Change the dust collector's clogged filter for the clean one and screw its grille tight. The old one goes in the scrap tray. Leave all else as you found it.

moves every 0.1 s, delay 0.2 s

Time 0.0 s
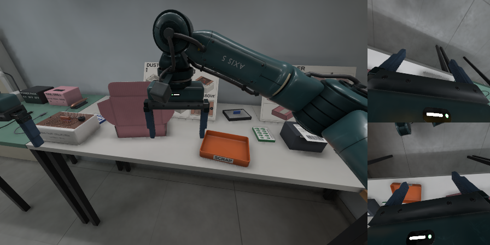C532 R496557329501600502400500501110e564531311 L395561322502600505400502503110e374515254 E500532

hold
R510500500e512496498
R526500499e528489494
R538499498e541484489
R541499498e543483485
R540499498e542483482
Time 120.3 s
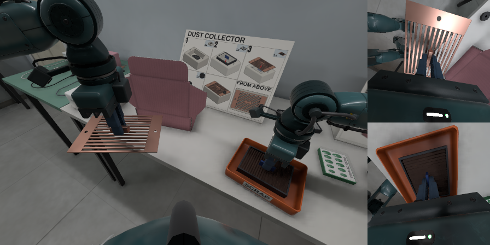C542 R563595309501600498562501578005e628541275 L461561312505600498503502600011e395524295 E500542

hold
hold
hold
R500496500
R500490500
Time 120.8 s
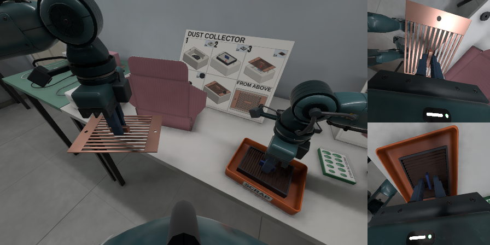C542 R563595309501600498562501578024e628541275 L461561312505600498503502600011e395524295 E500542

R500486500
R500485500
R505483504500499500500
R513481512500497500500
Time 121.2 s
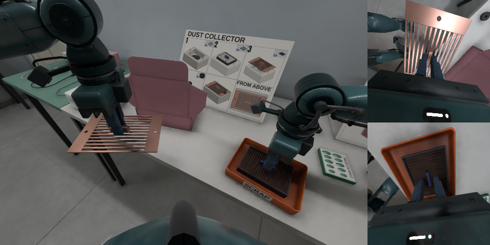C542 R563591309501600498562501578024e628540275 L461561312505600498503502600011e395524295 E500542

R519480516500496500500
R520481518500495500500
R523485520500494500500
R527492524500493499500
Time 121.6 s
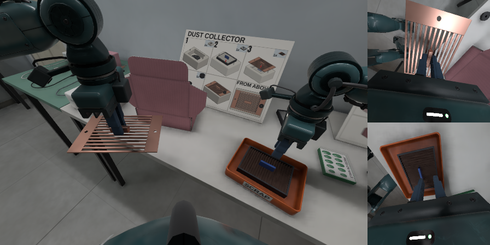C542 R569583314501600498559501581024e628538273 L461561312505600498503502600011e395524295 E500542

R530498526500493499500
R531501526500493500500
R531500527500493500500
R530499528500493500500
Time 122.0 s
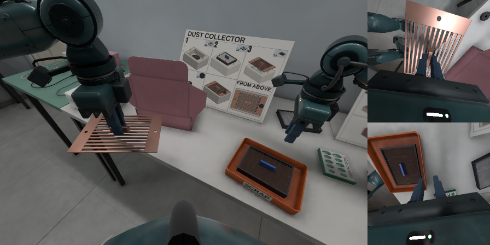C542 R581580324501600498550501586024e629538272 L461561312505600498503502600011e395524295 E500542

R530499529501492500500
R531499529501492500500
R532499529501492499500e495497509
R532499529500493499500e493495512
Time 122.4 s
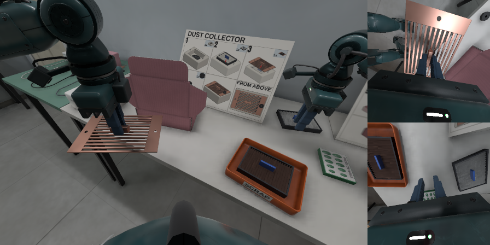C542 R594580336501600498540501591024e629538273 L461561312505600498503502600011e395524294 E500542

R531499529500493499500
R531499529501493500500
R526500526501493500500
R516503521
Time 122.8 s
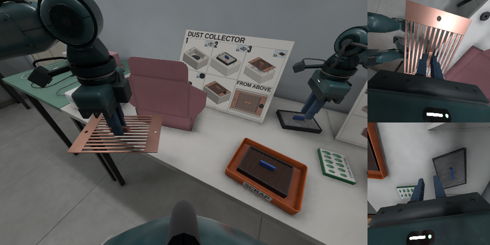C542 R608580349501600498530502595024e626537278 L461561312505600498503502600011e395524295 E500542

R508505517501497499500
R506506514
R507506513500498500500
R508506514500498500500
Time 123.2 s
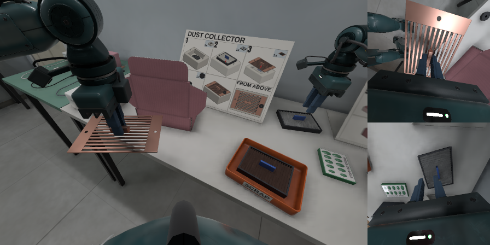C542 R614581358501600499524501597024e622537284 L461561312505600498503502600011e395524295 E500542

R506505511500498500500
hold
hold
R500500500
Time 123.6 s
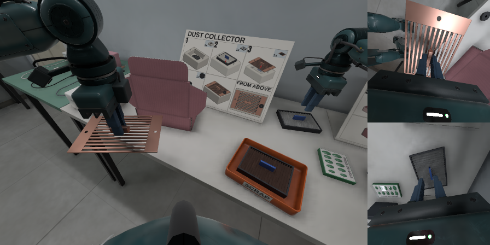C542 R617583362501600498522501598024e618537288 L461561312505600498503502600011e395524294 E500542

hold
R501502501
R502507502
R502511502
R502512502
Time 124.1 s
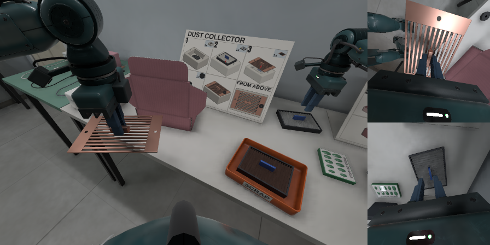C542 R617584363501600499522501598024e618538289 L461561312505600498503502600011e395524295 E500542

R502512502
R502511502
R502510502
R501509501
